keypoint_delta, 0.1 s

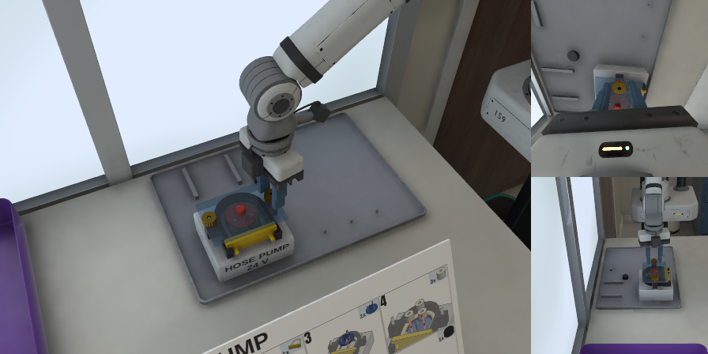R 1 688 566, 0 100 0, 56 0 -83, 33. Camera 794, -1 75 66, 100 1 0

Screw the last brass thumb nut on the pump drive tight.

R500500500497500499503500503
